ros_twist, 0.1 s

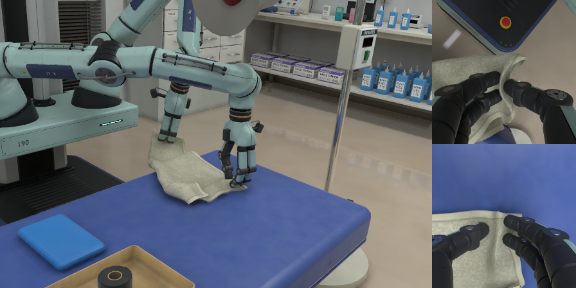R 701 185 26, 3 -1 -100, 97 -26 3, 20, tips 0 -34 176, 15 9 178, -15 9 178. L 368 222 50, -29 0 -96, -67 71 21, 0, tips 0 10 176, 15 -13 178, -15 -12 178. Camera 1395 -731 569, -60 71 -36, 74 66 7

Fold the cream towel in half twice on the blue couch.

right_twist: {linear: {x: -0.001, y: 0.001, z: -0.006}, angular: {x: 0.00, y: 0.00, z: 0.00}}
right_gripper: {position: 0.016}
right_thumb: {thumb_x: 0.000, thumb_y: 0.000, thumb_z: 0.000}
right_index: {index_x: 0.000, index_y: -0.030, index_z: -0.001}
right_middle: {middle_x: 0.000, middle_y: -0.017, middle_z: 0.001}
left_twist: {linear: {x: 0.000, y: 0.000, z: 0.000}, angular: {x: 0.00, y: 0.00, z: 0.00}}
left_gripper: {position: 0.000}
left_thumb: {thumb_x: 0.000, thumb_y: 0.000, thumb_z: 0.000}
left_index: {index_x: 0.000, index_y: 0.000, index_z: 0.000}
left_middle: {middle_x: 0.000, middle_y: 0.000, middle_z: 0.000}
